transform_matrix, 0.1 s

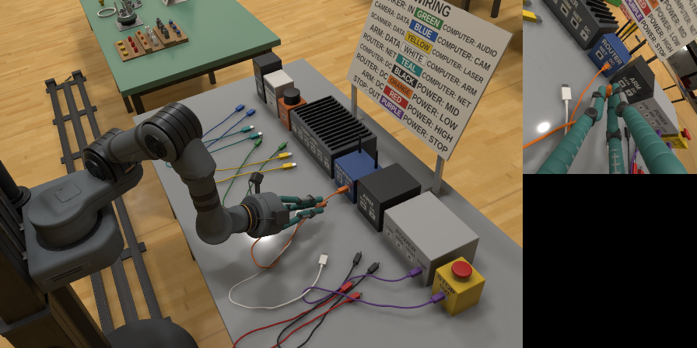R 619 -162 81, 90 14 -42, 42 5 91, 16. Base. Camera 241 -908 963, 23 70 -67, 90 -42 -12
matrix: -0.147 0.420 0.896 0.619 0.989 0.055 0.137 -0.162 0.009 0.906 -0.423 0.081; gripper: 0.016
base: 0.000 0.000 0.000

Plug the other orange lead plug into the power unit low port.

matrix: -0.067 0.422 0.904 0.630 0.998 0.027 0.062 -0.212 0.002 0.906 -0.423 0.082; gripper: 0.007
